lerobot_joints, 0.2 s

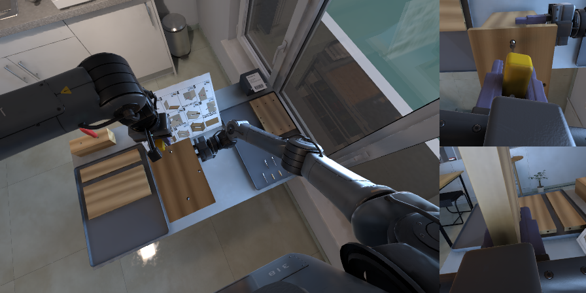R joints 37 13 -62 40 -51 55 -1, 466 39 207, 0 100 1, 100 0 0, 20. L joints 108 17 -111 101 -71 14 160, 464 57 426, 0 0 -100, -23 -97 0, 26. Torso joints 654. Base. Camera 209 -21 959, 30 -13 -94, -40 -92 0
{"right_j1.pos": 36.5, "right_j2.pos": 13.1, "right_j3.pos": -61.9, "right_j4.pos": 39.7, "right_j5.pos": -50.8, "right_j6.pos": 54.6, "right_j7.pos": -1.4, "right_grip.pos": 21, "left_j1.pos": 108.4, "left_j2.pos": 16.7, "left_j3.pos": -111.3, "left_j4.pos": 100.8, "left_j5.pos": -71.0, "left_j6.pos": 14.1, "left_j7.pos": 159.8, "left_grip.pos": 27, "t1.pos": 653.8, "forward.pos": 0.0, "left.pos": 0.0, "turn_left.pos": 0.0}

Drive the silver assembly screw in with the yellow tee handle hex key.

{"right_j1.pos": 36.5, "right_j2.pos": 13.1, "right_j3.pos": -61.7, "right_j4.pos": 39.7, "right_j5.pos": -51.0, "right_j6.pos": 54.1, "right_j7.pos": -1.0, "right_grip.pos": 0, "left_j1.pos": 108.0, "left_j2.pos": 17.0, "left_j3.pos": -110.8, "left_j4.pos": 100.8, "left_j5.pos": -71.5, "left_j6.pos": 13.8, "left_j7.pos": 163.0, "left_grip.pos": 0, "t1.pos": 653.9, "forward.pos": -0.1, "left.pos": -0.1, "turn_left.pos": 0.0}
